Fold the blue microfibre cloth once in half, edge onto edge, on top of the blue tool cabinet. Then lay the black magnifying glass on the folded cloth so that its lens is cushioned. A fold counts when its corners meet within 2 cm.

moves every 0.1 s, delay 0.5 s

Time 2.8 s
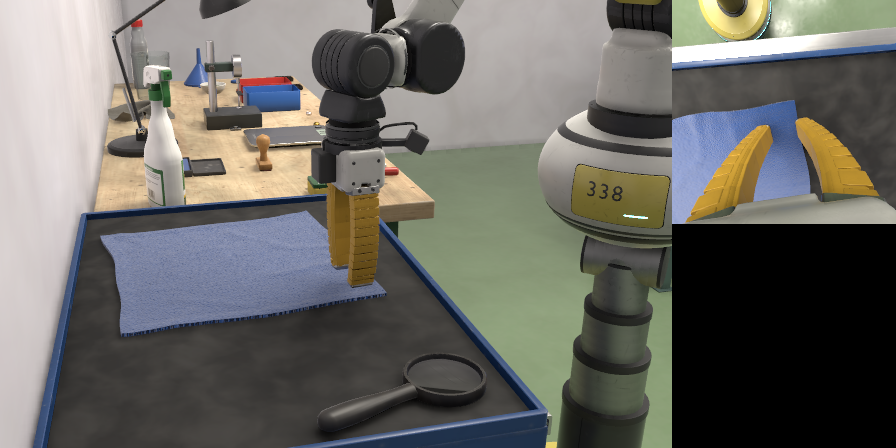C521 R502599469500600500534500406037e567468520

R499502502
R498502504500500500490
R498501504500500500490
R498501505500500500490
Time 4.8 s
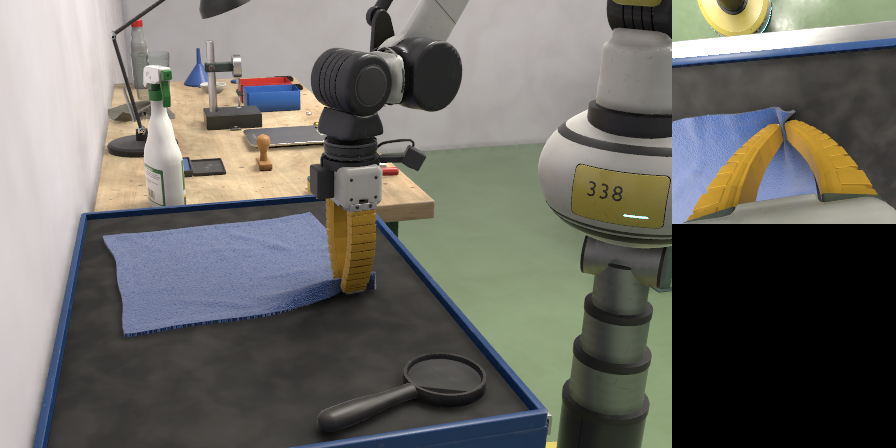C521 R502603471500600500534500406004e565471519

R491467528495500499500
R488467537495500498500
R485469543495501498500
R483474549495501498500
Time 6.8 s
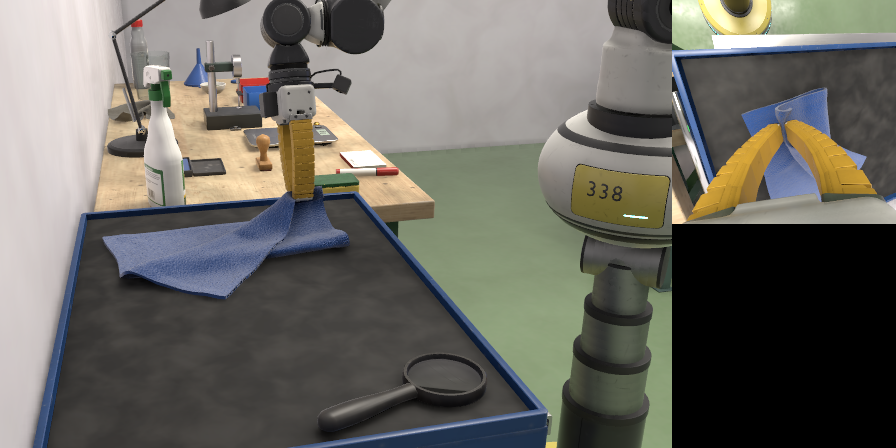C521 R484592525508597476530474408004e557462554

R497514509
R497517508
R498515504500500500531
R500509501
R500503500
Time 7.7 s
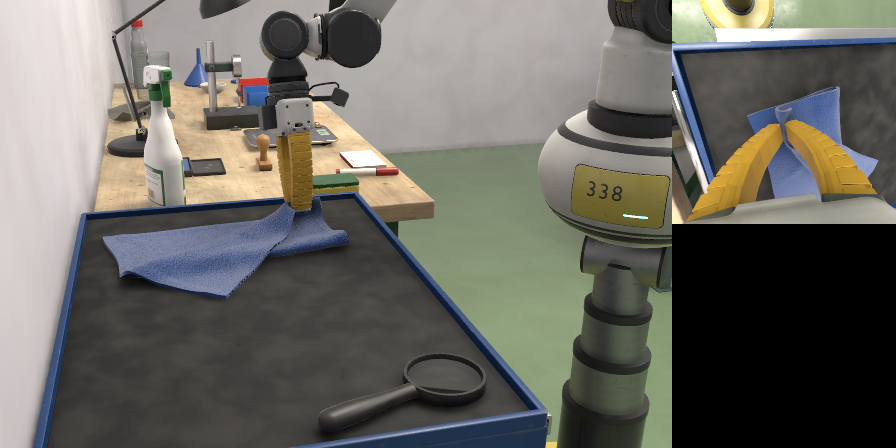C521 R483598528508597476530474408004e554466555

R497500507
R495500514
R493500520
R491500525
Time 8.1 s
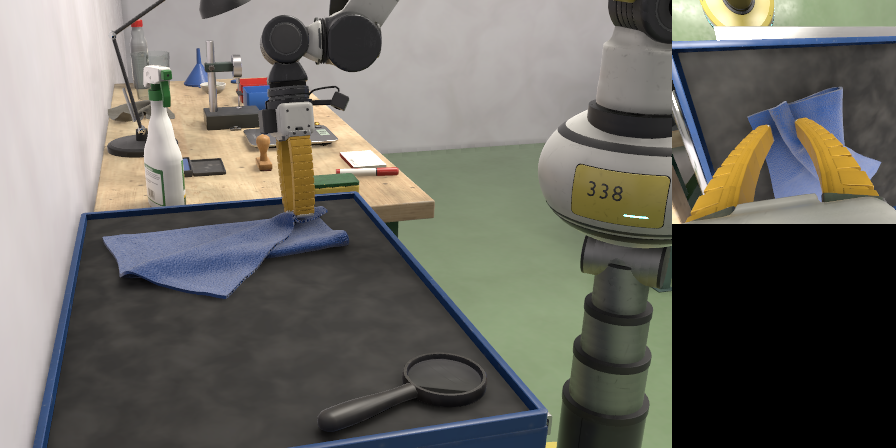C521 R483599528508597476530474408035e553467555

R491499526
R492497523
R495489516
R496480510
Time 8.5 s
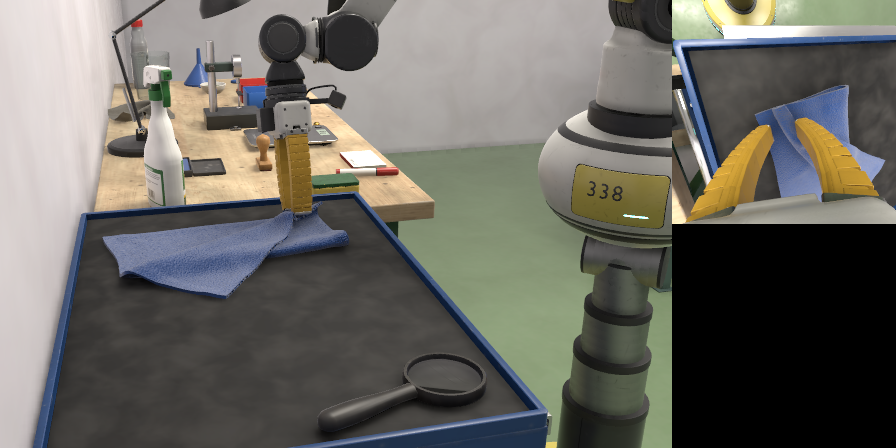C521 R482599531508597476530474408035e553467556

R495472499
R494469491
R496479491
R498492496
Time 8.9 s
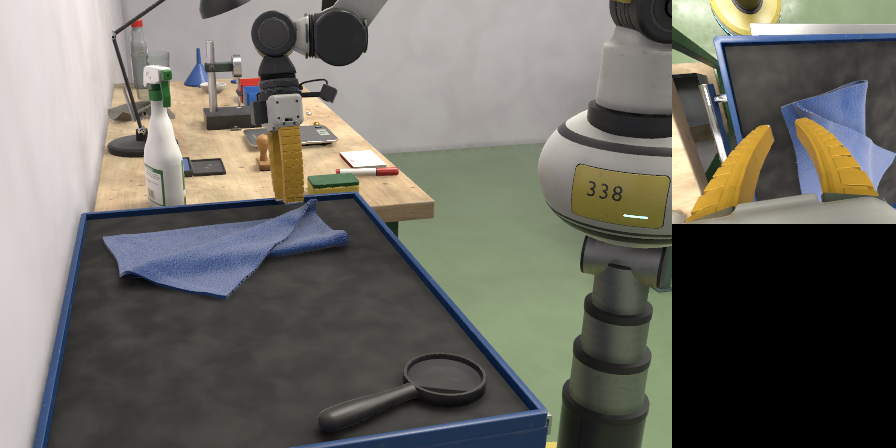C521 R478597542508597475530474408035e552467562

hold
hold
R498501488500496501500
R495502476502490502500
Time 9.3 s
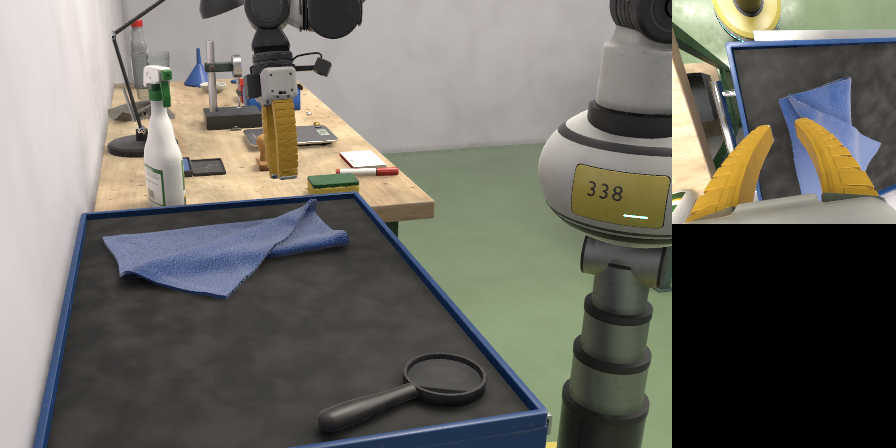C521 R476587541508597476530474408035e556463562

R491503462503485503500
R489504454504481504500
R489504449504479504500
R488504447504478505500
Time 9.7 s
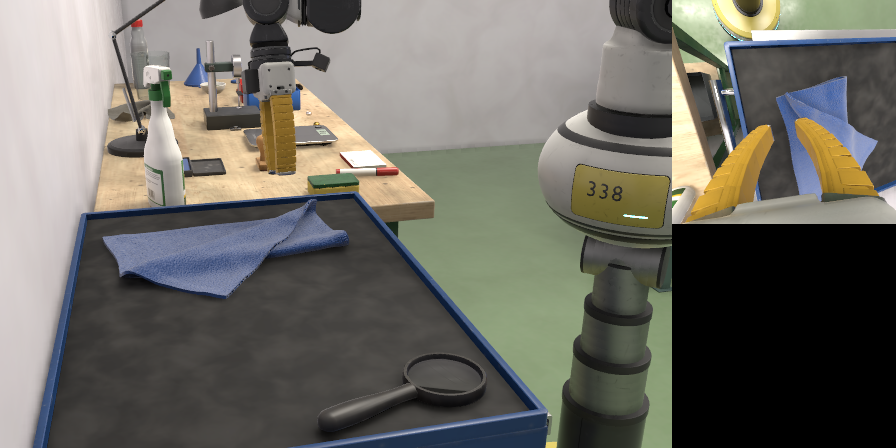C521 R476586539508597476532475409035e556462561

R487504445504478505500
R487504445504478505500
R488504446504478505500
R488504446504478506500
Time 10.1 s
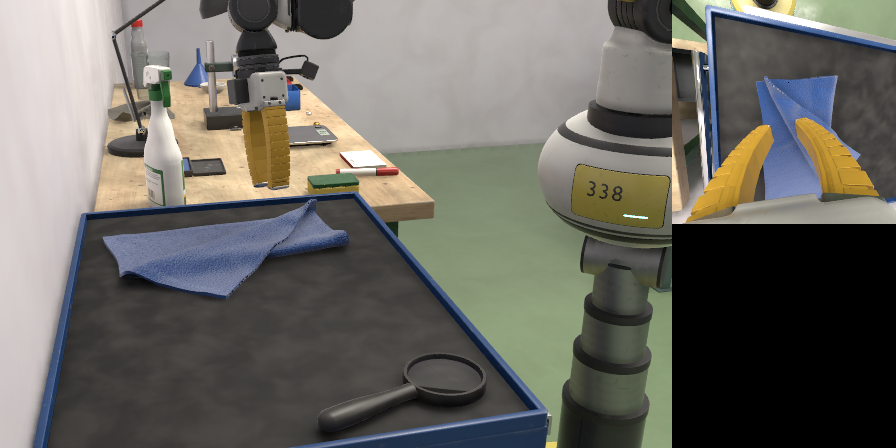C521 R472587524509598482552480417035e555466554

R488504447504479506500
R488504450503480505500
R490503459503483504500
R492503469502487503500
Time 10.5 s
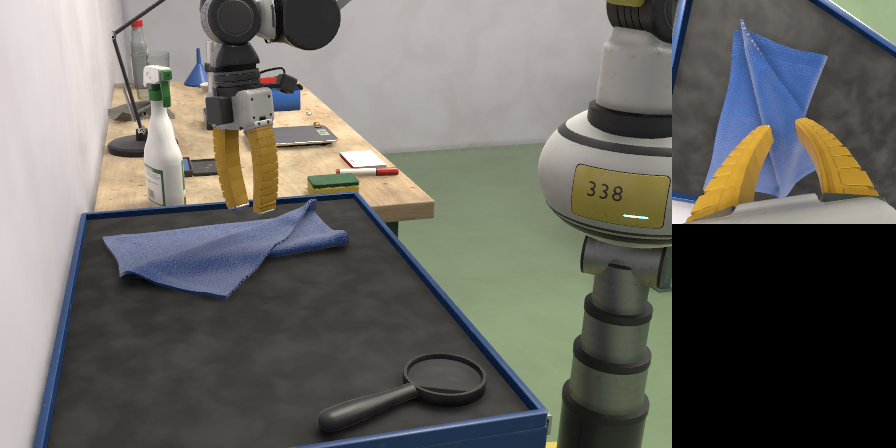C521 R467589501507599491577489437035e552473541

R496501483501493502500
hold
R499500501499500501500
R500500501
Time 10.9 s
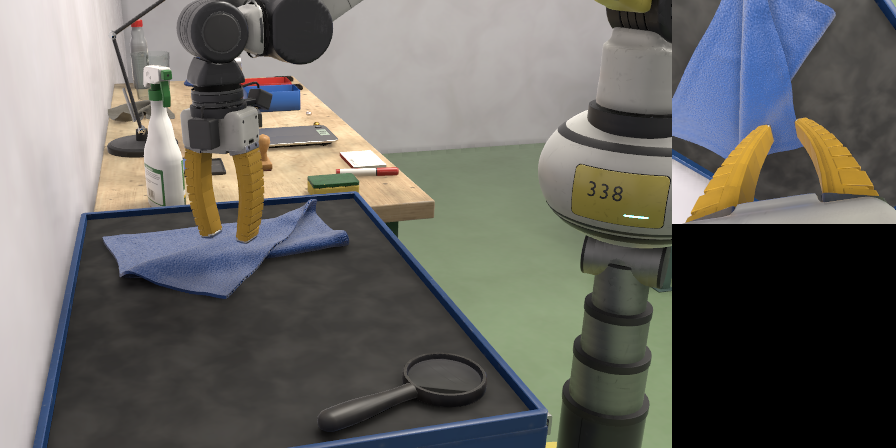C521 R462591480503600499592497462035e551484528

R500502500
R500510500
R500520500
R500524500
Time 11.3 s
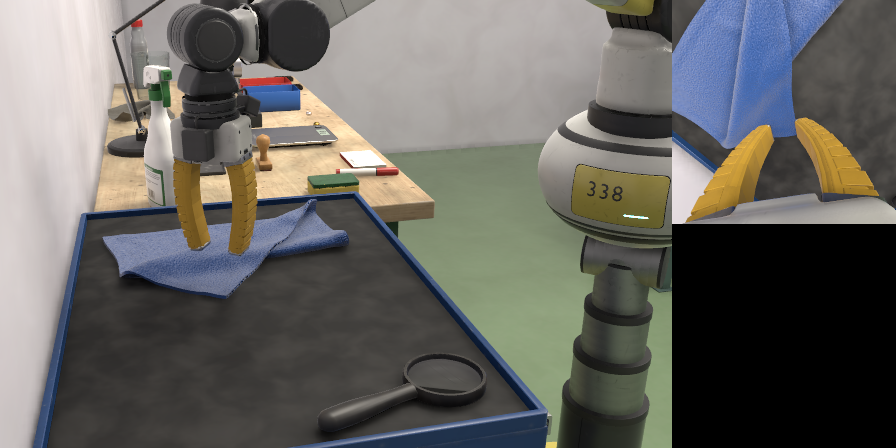C521 R461591474501600501596500471035e551490524

R500522500500501500500
R500517501
R500513501500500500492
R500508500
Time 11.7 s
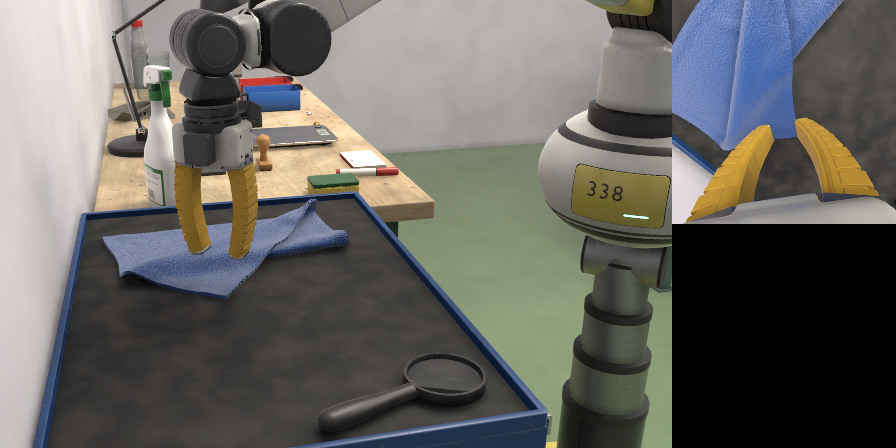C521 R461594474500600500596500470035e550490524

R500503500500500500490
R499502500
R497502500
R496502501500500500490
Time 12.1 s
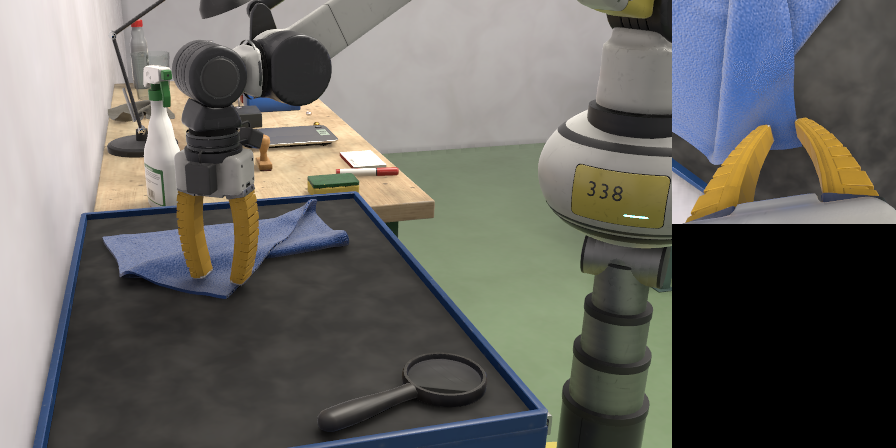C521 R460602474500600500595500470035e549495523

R496502501500500500490
R496501501500500500491
R496501501500500500492
R497501501500500500495
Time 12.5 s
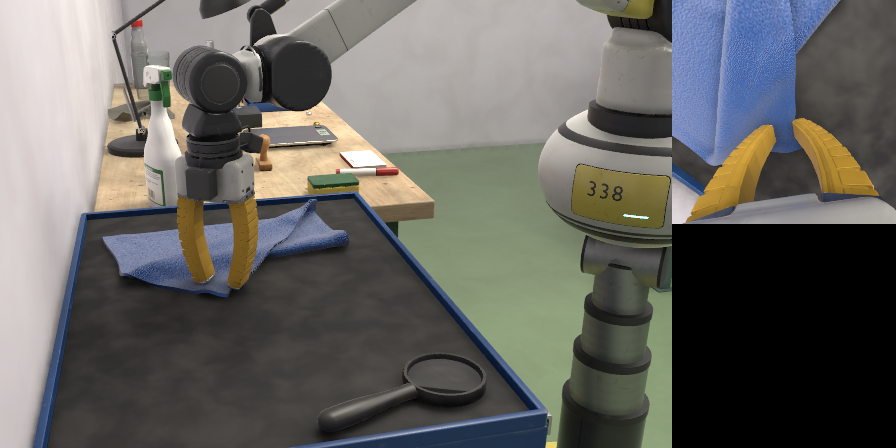C521 R460603474500600500595500470025e548496523

hold
hold
R499495501
R498488501500501500500
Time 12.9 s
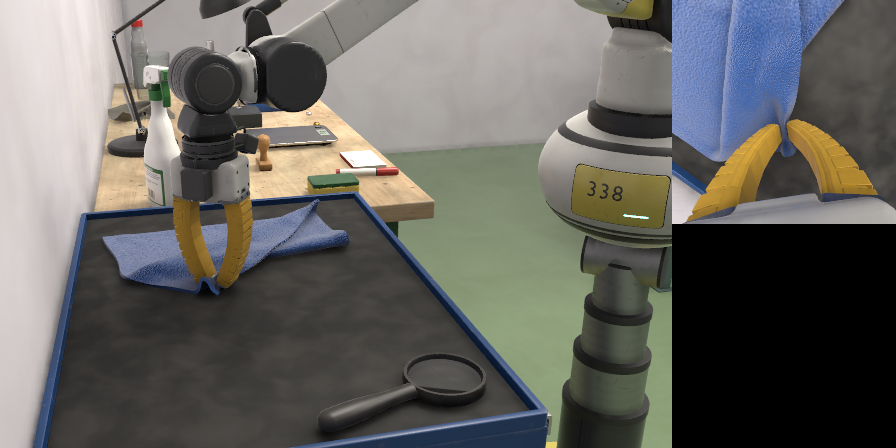C521 R459604475500600500595500470008e548498523

R496482503498505500500
R494479506496509500500
R488477512494513500500
R482476516493516500500
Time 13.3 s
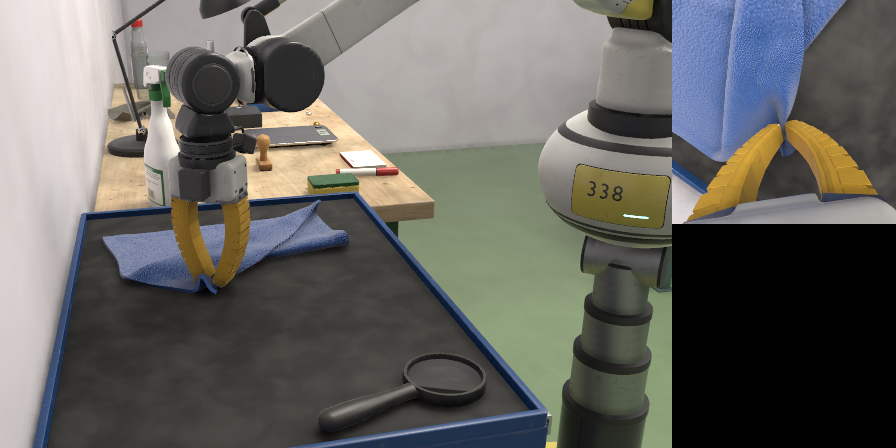C521 R458603475500600500595500470004e548498523

R476476521492518500500
R472477524492519500500
R468480528492519500500
R466486530492519501500
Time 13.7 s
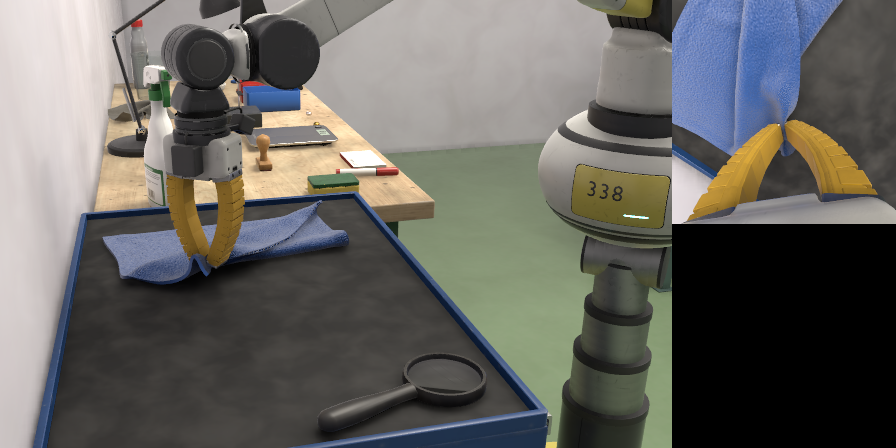C521 R455595477500600495591498459004e548493527

R467497529492519501500
R467506529492519501500
R470512526492519501500
R473515523492518501500
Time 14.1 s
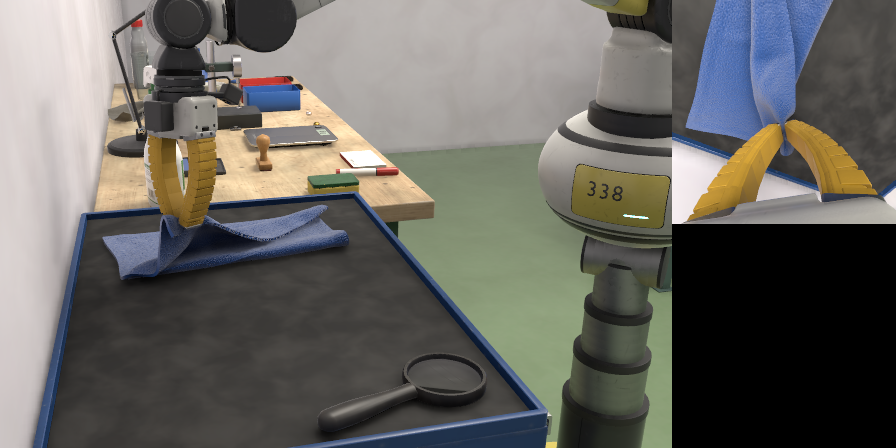C521 R446586486498599486579493439004e546491532

R480514518493516501500
R485513514494514500500
R490512509496510500500
R493511506497507501500
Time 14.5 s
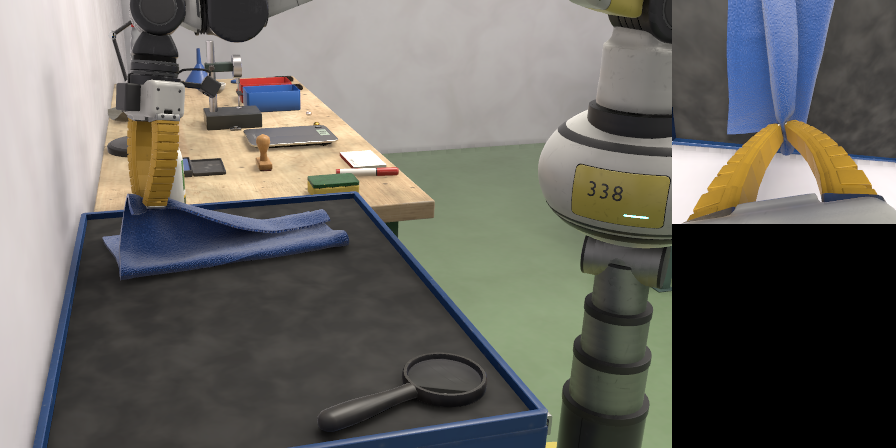C521 R432586498492597477560486422004e541495541

R497506502
hold
hold
hold
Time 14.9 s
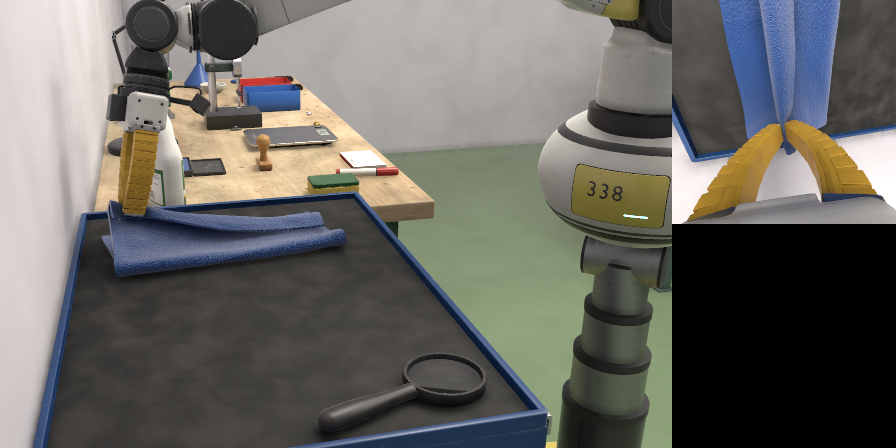C521 R424591505486594470542478412004e538502546

R497506504
R494510508
R495512508
R498511503500501500531
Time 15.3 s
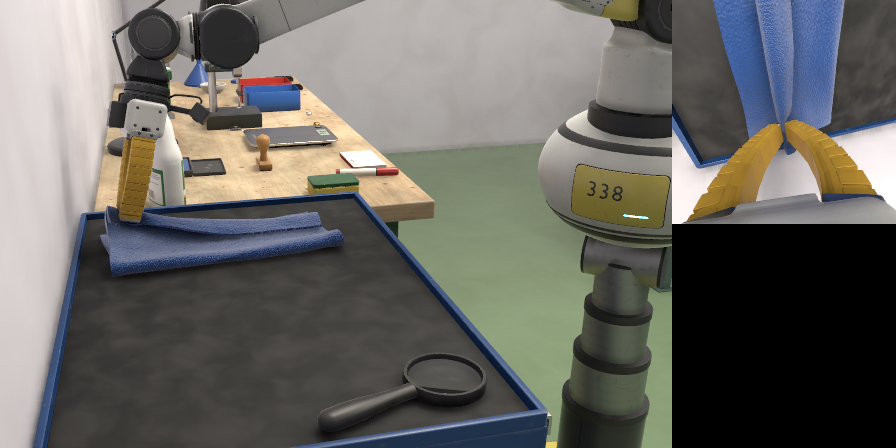C521 R423593506484594469539477411004e537503548

R500507501
R500502500500500500500
hold
R500500500
hold
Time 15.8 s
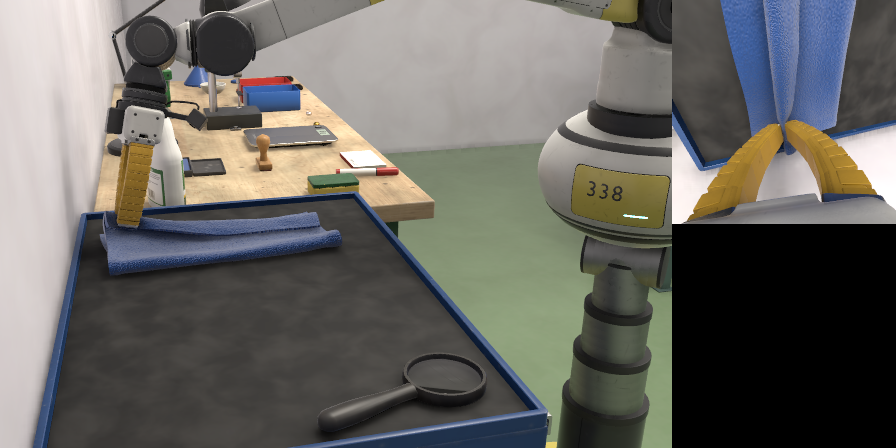C521 R422597508484594469539477411004e536507548

R499500501
R497500507
R495500514500500501500
R493500521499500502500
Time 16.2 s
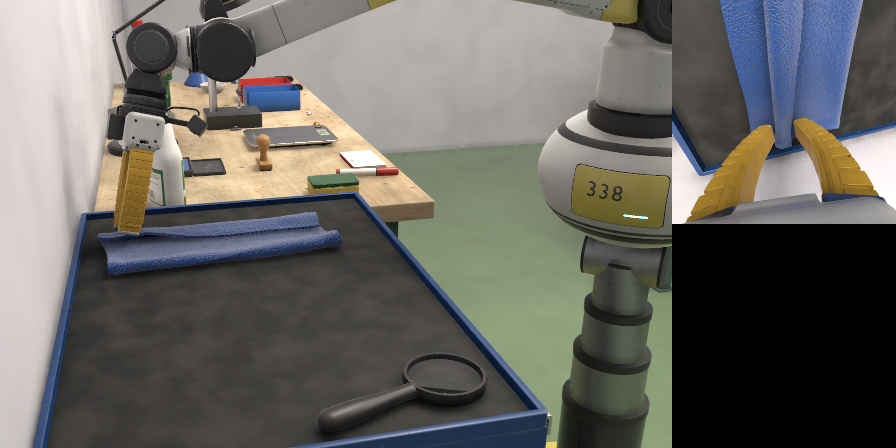C521 R422598508484594469538477411034e536508549

R492499525499500503500
R492499526500500503500
R492497523500500502500
R494489516
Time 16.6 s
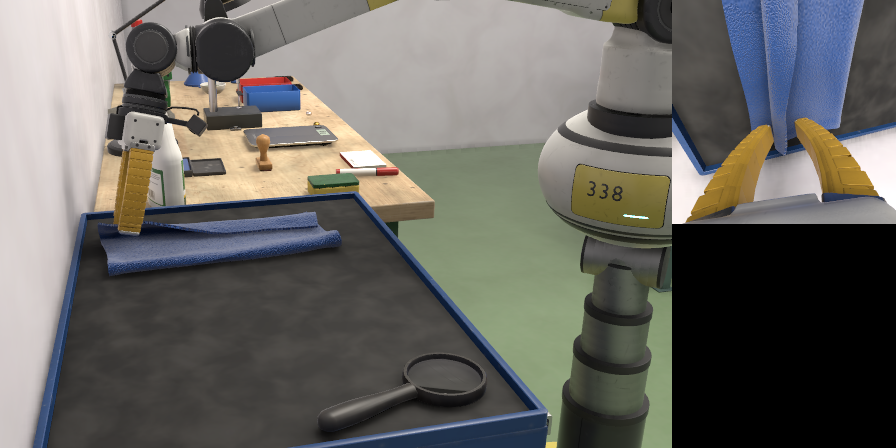C521 R421598510484594469538477411034e536509550

R497480510
R505472502500500501500
R511469497
R509478496
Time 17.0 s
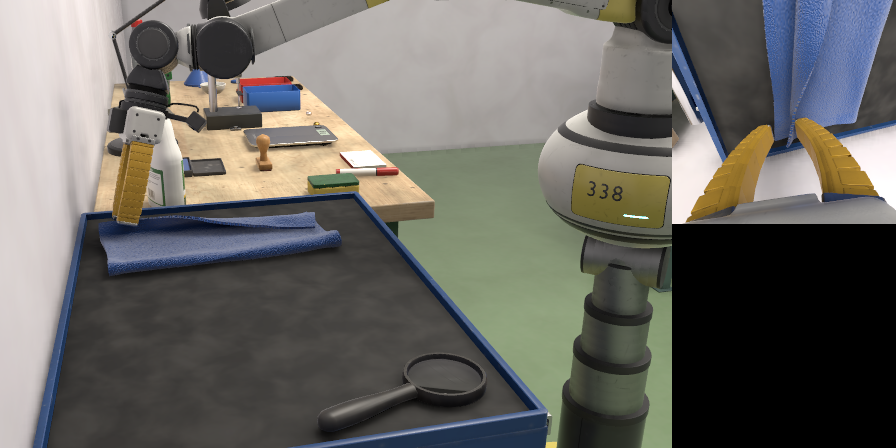C521 R418598520481593468539478411034e535508555

R503492498
hold
hold
R508500491
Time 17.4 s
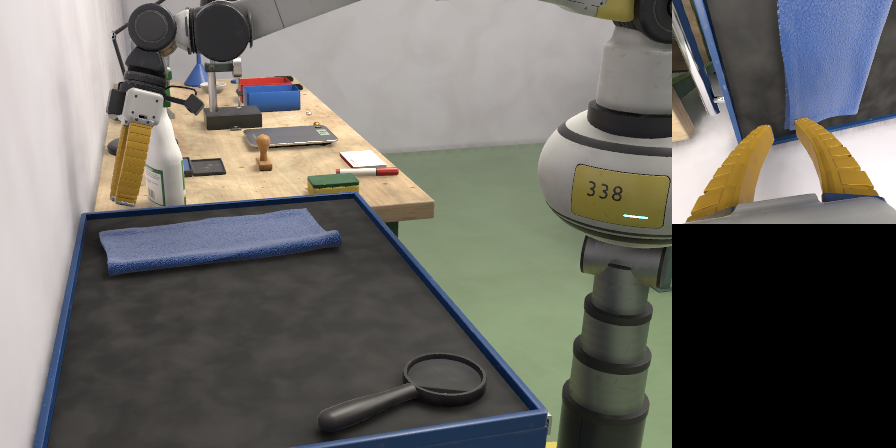C521 R417591523480593468539478411034e536503556

R516501482501500500503
R524501470502499500500
R530501464503498500500
R534502459
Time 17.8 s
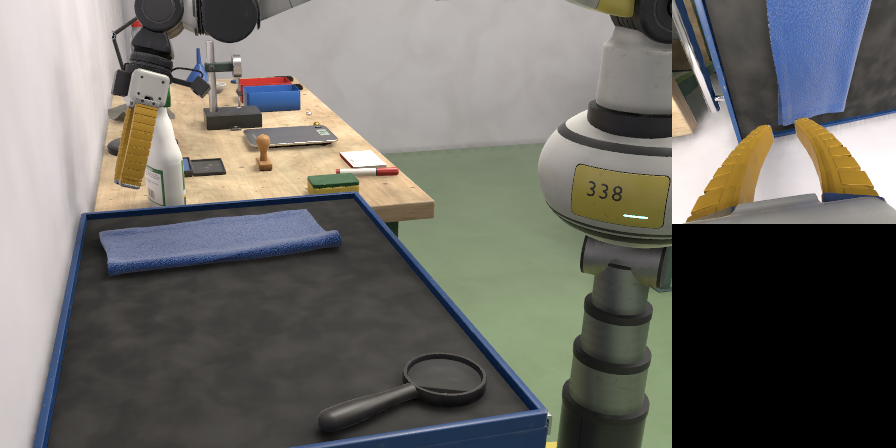C521 R419586522479592468540478411034e538496556

R536502456502499500500
R536502456503498500500
R536502456503498500500
R536502457503498500500
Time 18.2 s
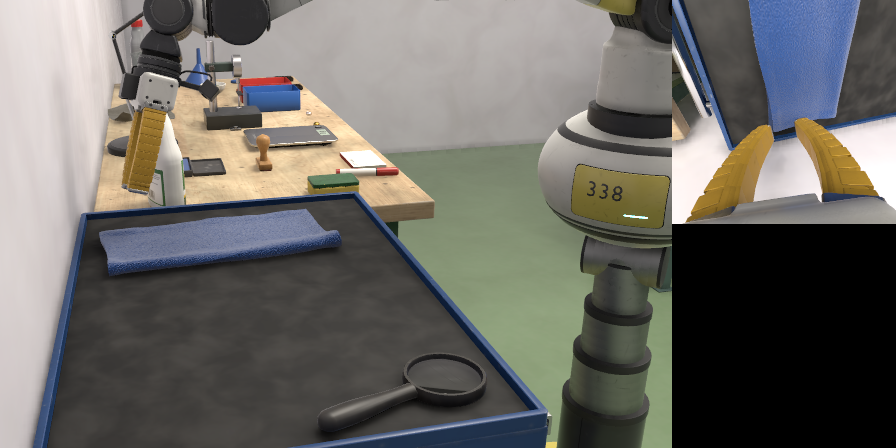C521 R426586514479593469540479411034e542487550

R536502457502498500500
R535502457502498500500
R534502458502498500503
R535502457503498500500
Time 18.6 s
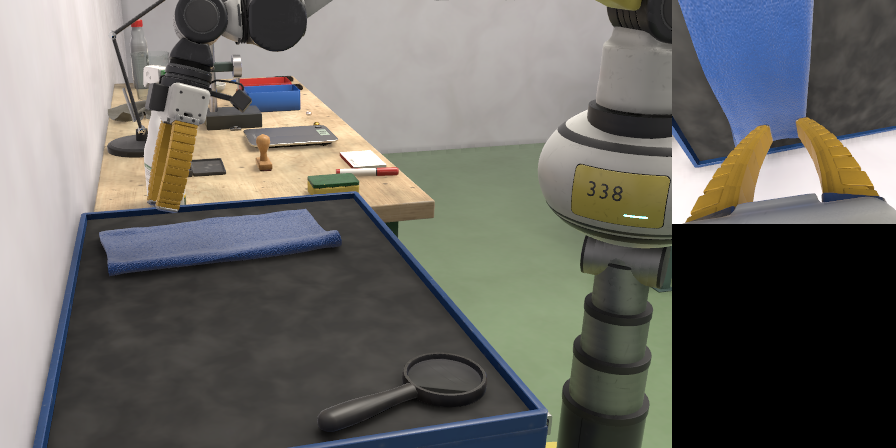C521 R439587498479594472542482411038e547480544

R535502457
R535502457502499500500
R534502458502498500500
R535502457503498500500
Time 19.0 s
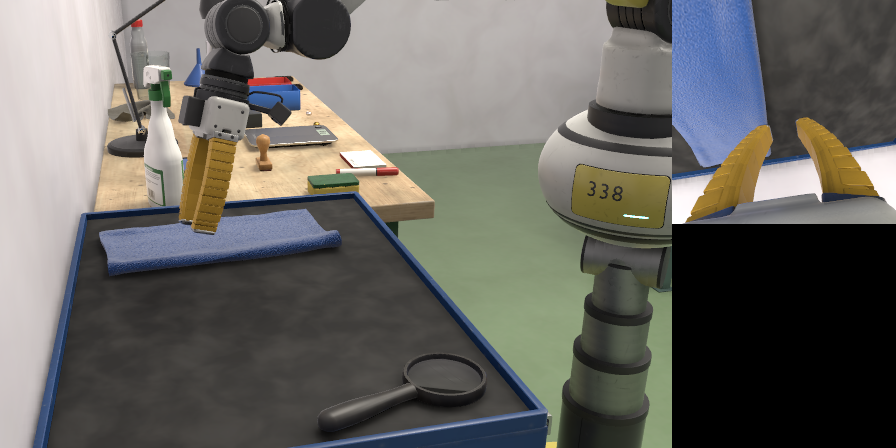C521 R454587480479594474544486411038e554474534

R536502456503498500500
R536502457502498500500
R535502458502498500500
R535502457502498500500
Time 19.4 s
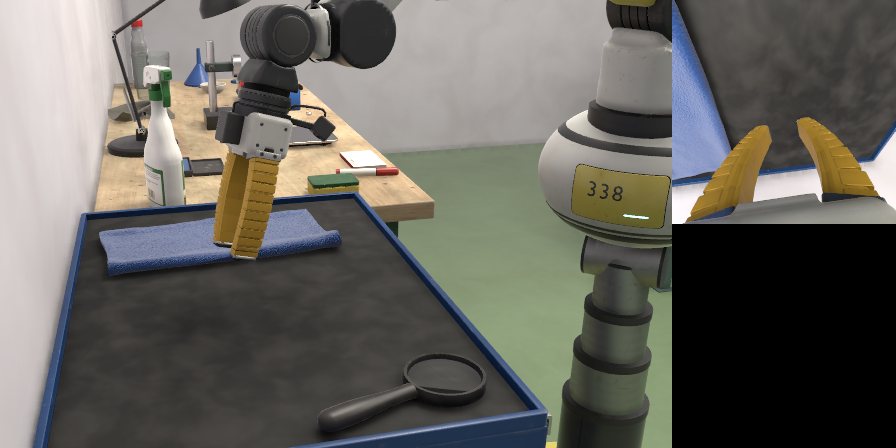C521 R470588460478595478546490412042e562472523

R535502456502498500503
R535502457502499501500
R536502457502499501500
R535502459502498500500
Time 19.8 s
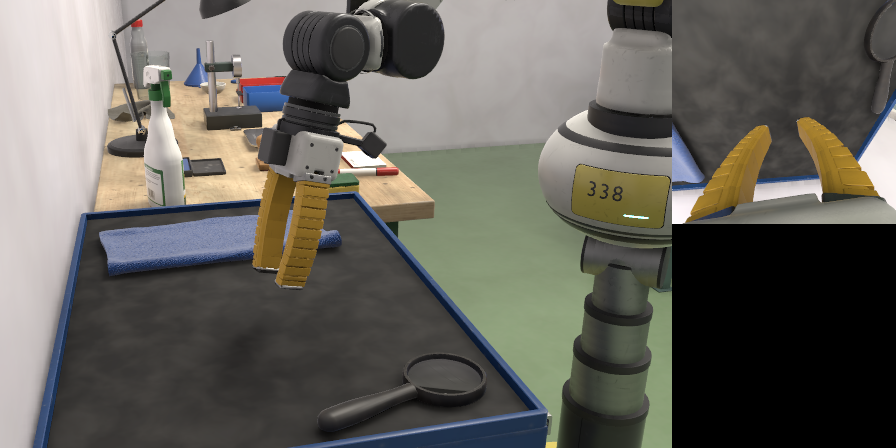C521 R483589445479596481548493413042e567472516

R532502461502498500500
R526502468
R520501476501499500500
R511500487
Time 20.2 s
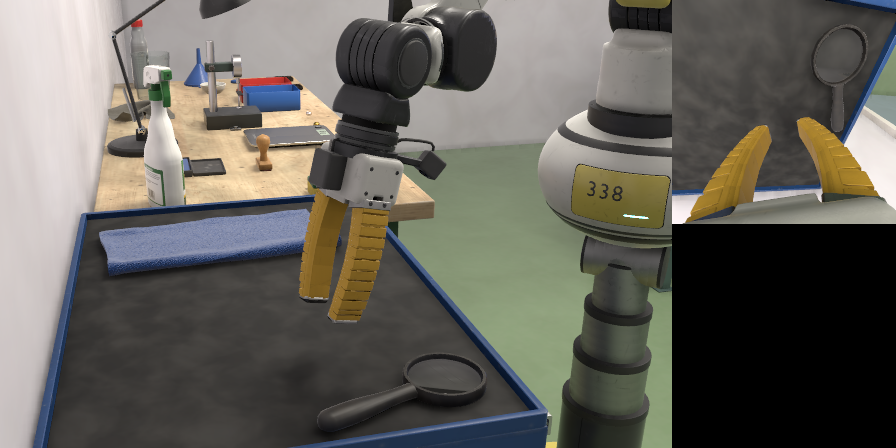C521 R497590427478596484550497414042e574474507

R503500495
hold
R500500500
R500502500500500500497
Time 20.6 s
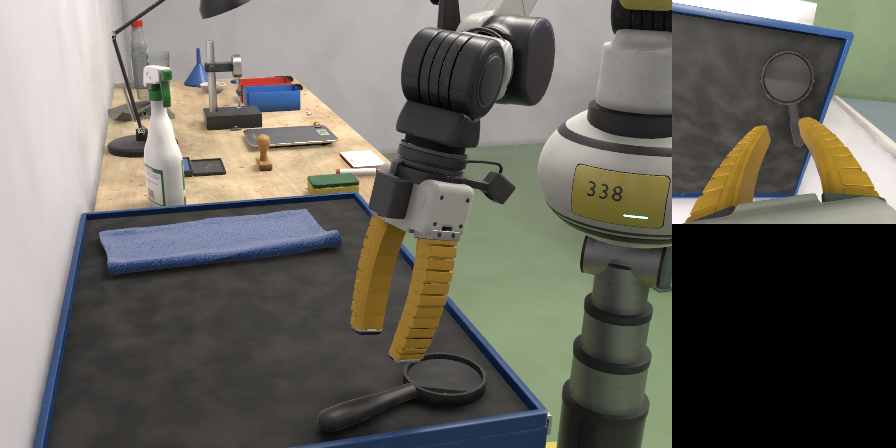C521 R510591411478597486552500414045e580479499

R498509500
R496517500
R496523500
R497524500500500500493
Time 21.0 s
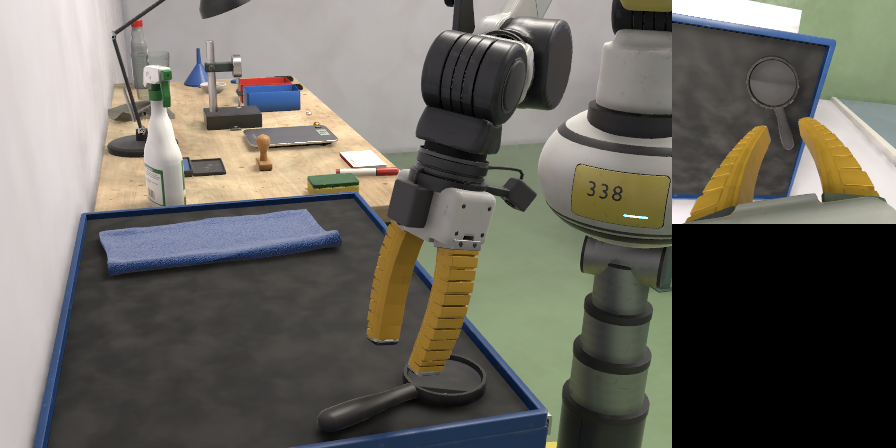C521 R513591407478597487552500415045e581480497

R499521500
R499515500
R500508500
hold
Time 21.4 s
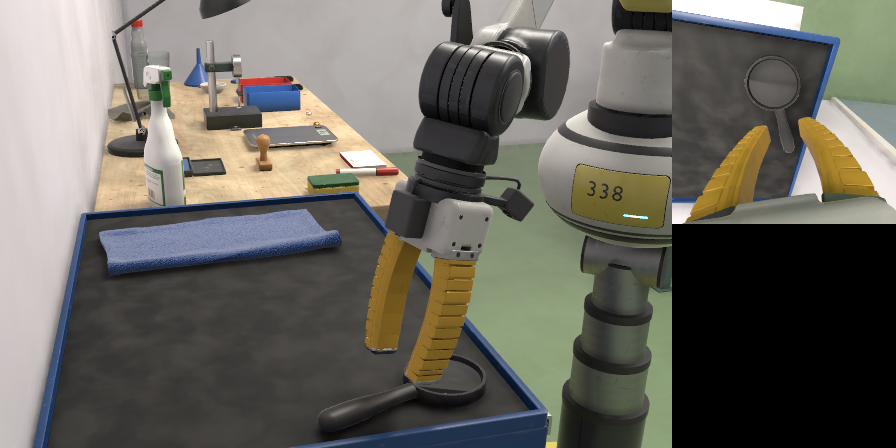C521 R513594407478597487552500415043e580483496

R500501500500500500490
R500501500500500500490
R500501501500500500482
hold
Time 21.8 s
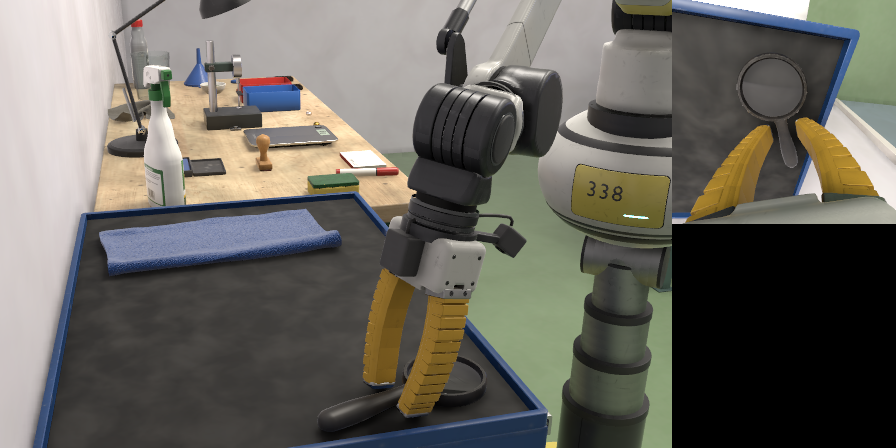C521 R512603407478597487552500415036e578489494

hold
hold
hold
hold
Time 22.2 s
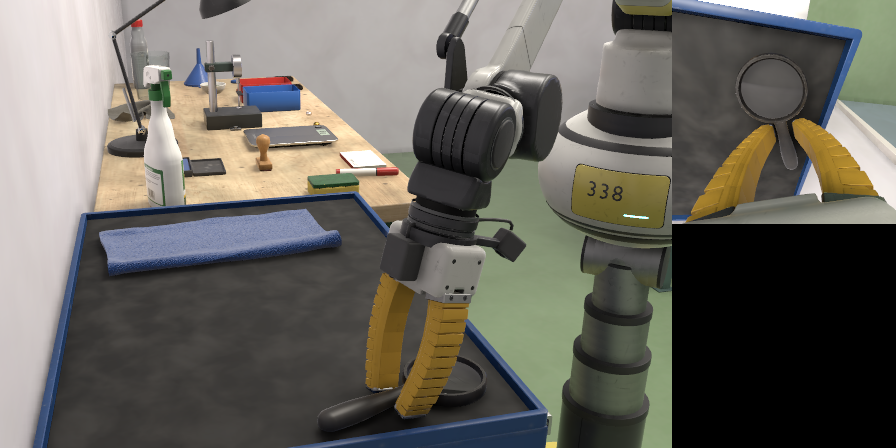C521 R512603407478597486552500415027e578489494

hold
R500501499500500500494
hold
hold
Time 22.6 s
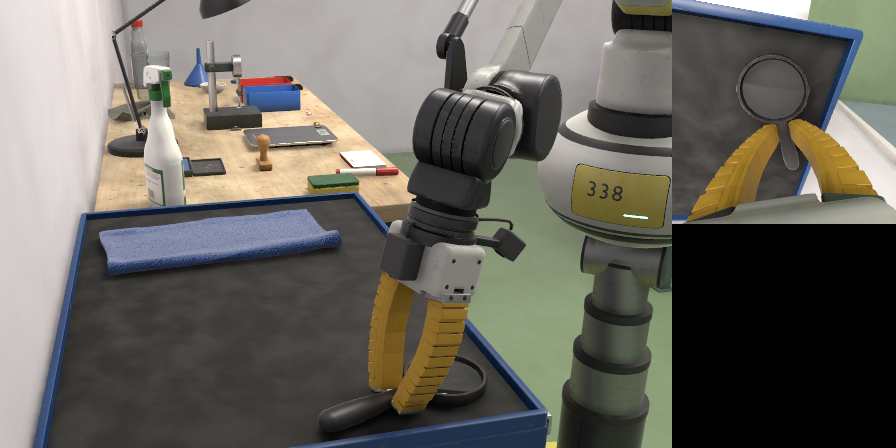C521 R512603407478597487552500415015e578489494

R498489502
R496477506
R492466514
R487463522
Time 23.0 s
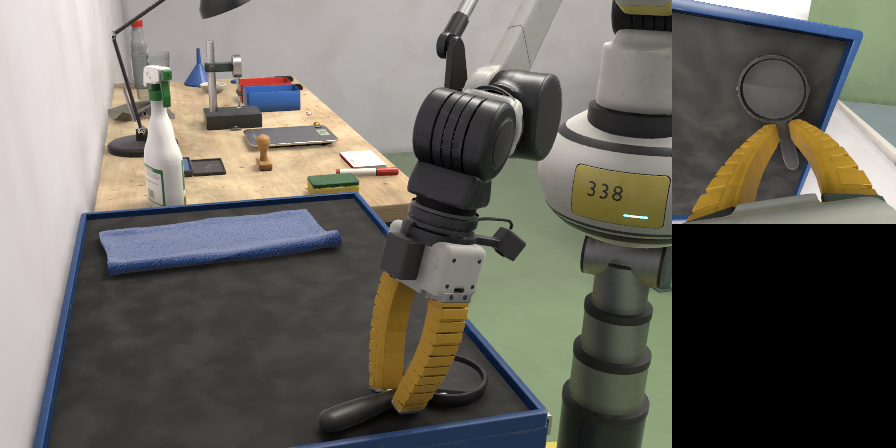C521 R512603407478597486553500415015e578489494

R479473532
R474488540500500500506
R470497546
R470499547
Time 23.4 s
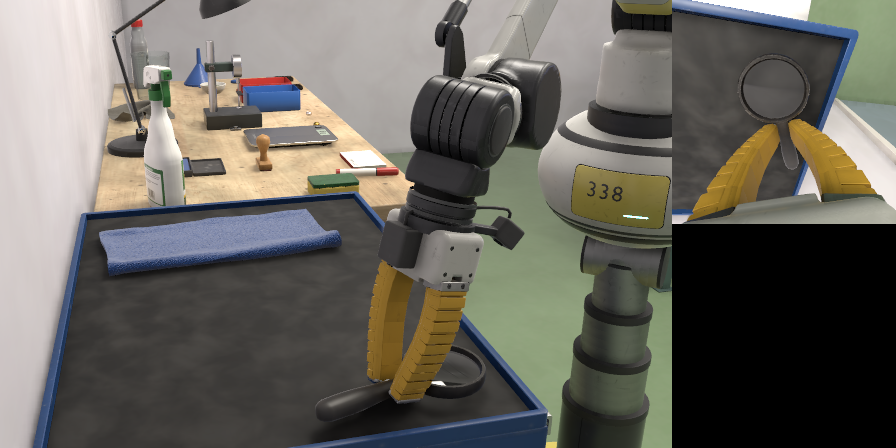C521 R511599408478597487553500415014e579485496

R471499547
R471500546501501500500
R470500546501501500504
R470500546
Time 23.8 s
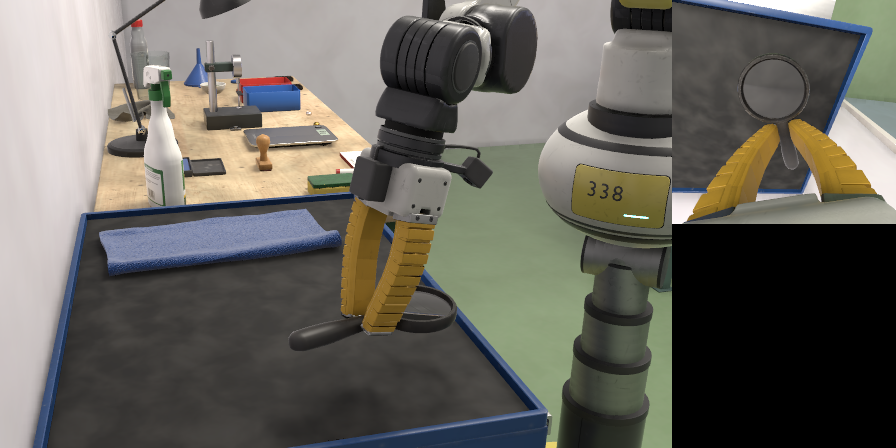C521 R502588423478597486553500415014e576473506

R471500546
R471499547
R470499547
R470500547
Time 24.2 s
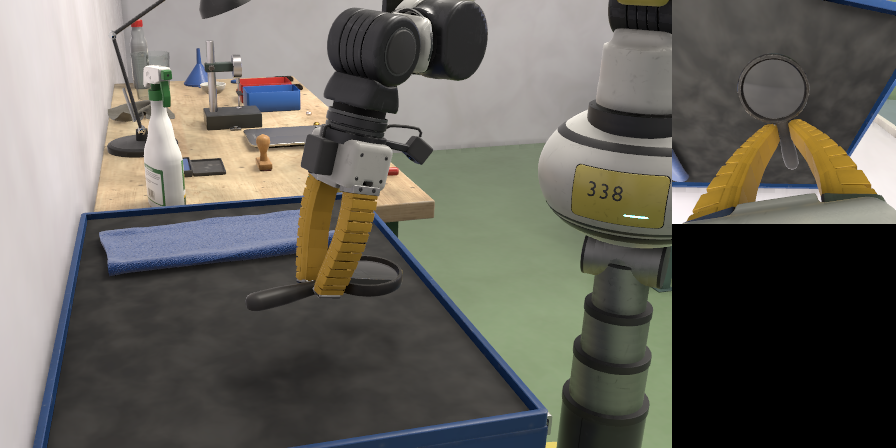C521 R491588440478597486552499415015e571470513

R470500546500501500500
R471500545
R471499546
R471500546
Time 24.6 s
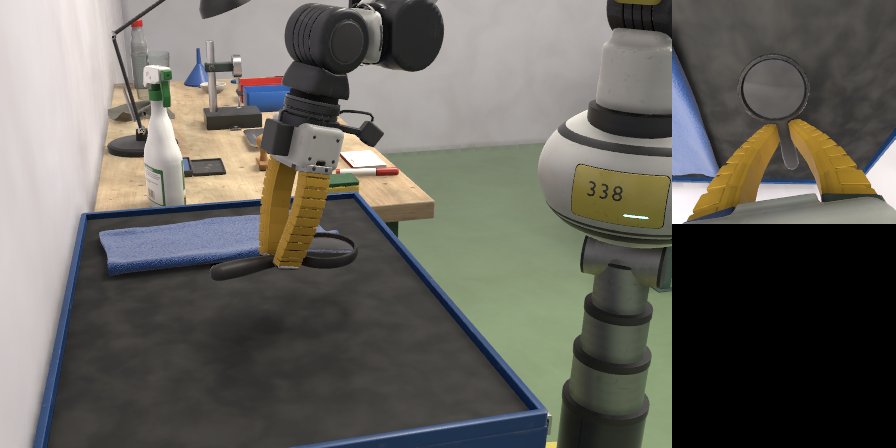C521 R479588459478597486552500415015e566469521

R470500547
R471501545
R475509540
R480517532501501501500
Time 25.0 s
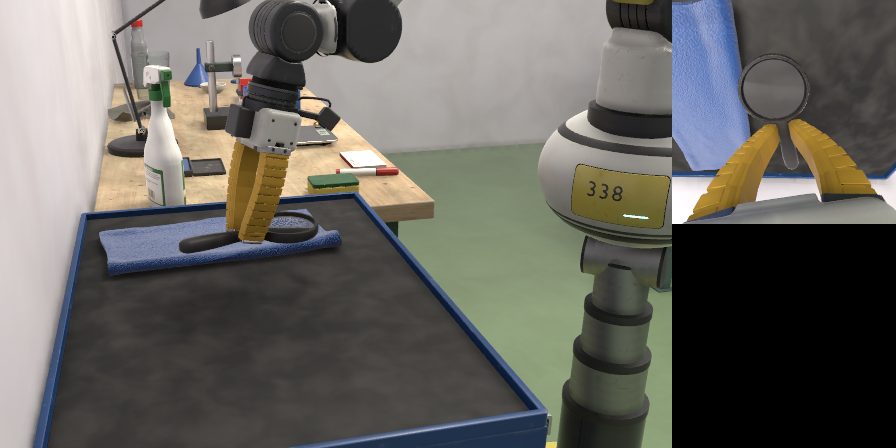C521 R467588479478597486552499414015e560469530

R488523519
R496524507
R500520500
R501514499
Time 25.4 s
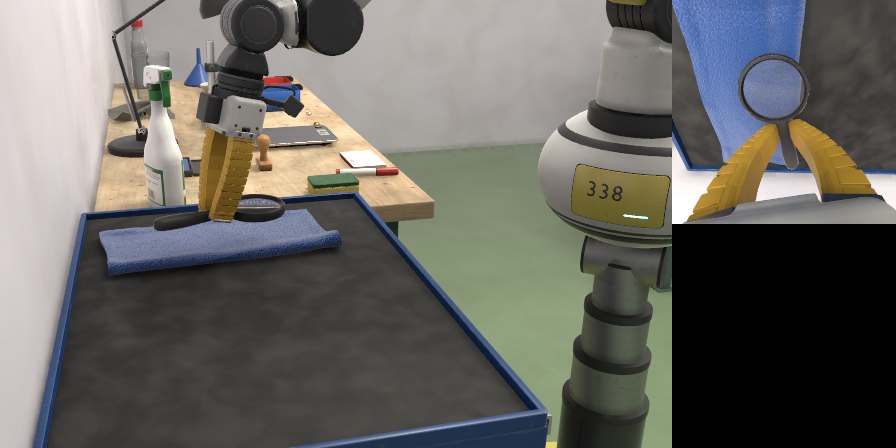C521 R455588498478597486552499414015e555471539

hold
R500501500
R500500500
hold
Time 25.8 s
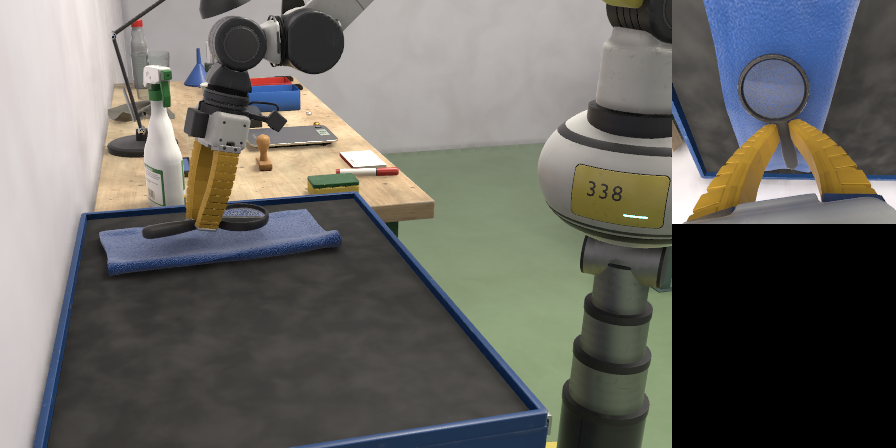C521 R449597507477596487551500414015e549477542

R500500500500500500518
hold
hold
hold
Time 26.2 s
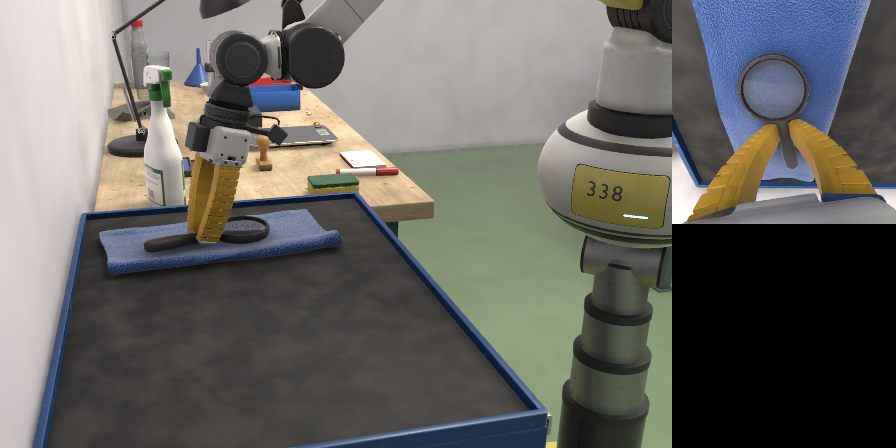C521 R449601506477597487551500414015e548479541

hold
hold
R500498500
R500488500
R501476500500500500516
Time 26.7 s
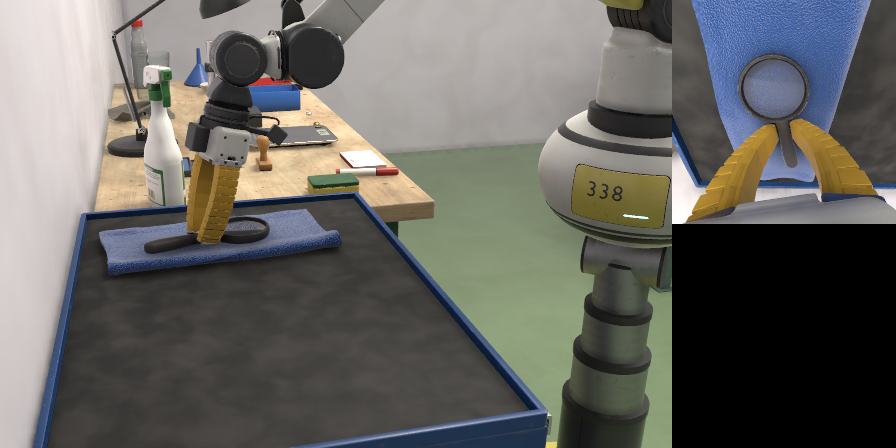C521 R449601506477597487551500414030e548479541

R507464503
R514458505500500500537
R520455508
R523458508500500500540
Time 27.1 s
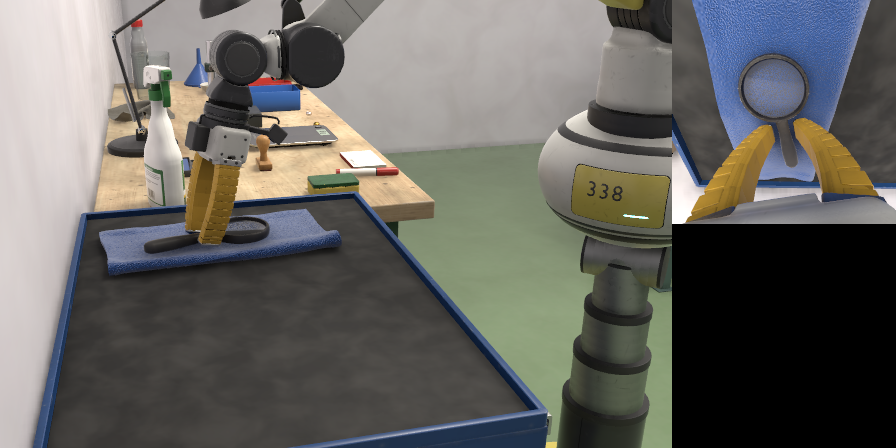C521 R449600506477597487551500414030e548479541

R521465507500500500540
R516474506500500500518
R508486503
R503495501
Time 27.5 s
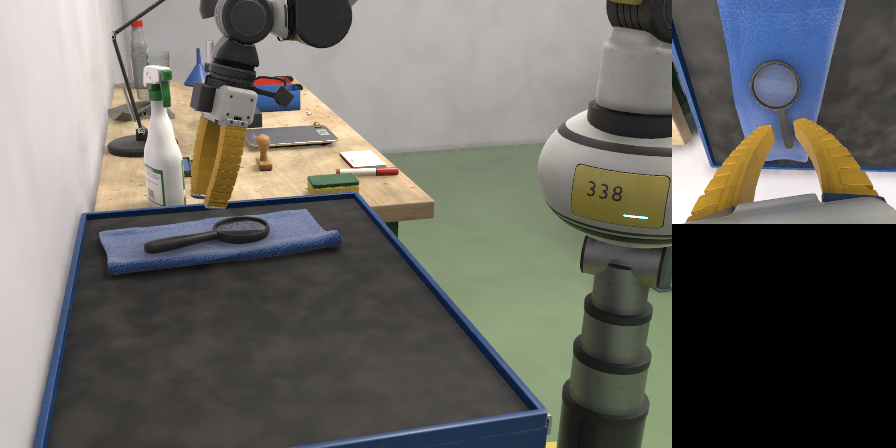C521 R454582508477597487551500414038e557465544

hold
hold
hold
hold
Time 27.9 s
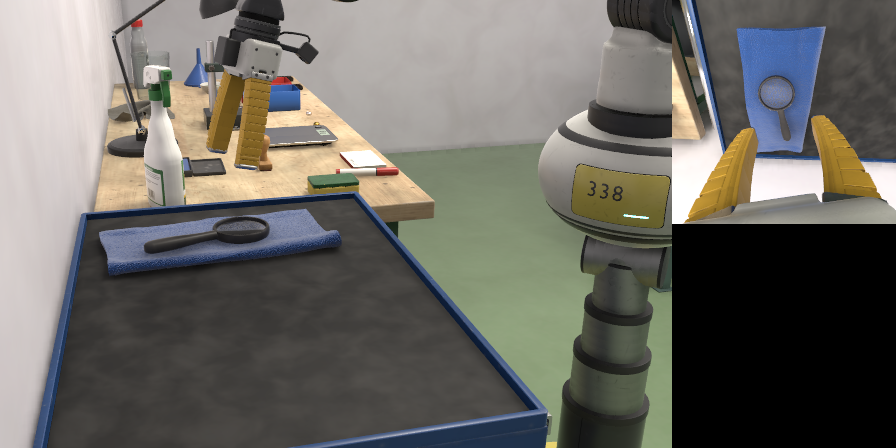C521 R461571511477596487551500414080e564457547

hold
hold
hold
hold
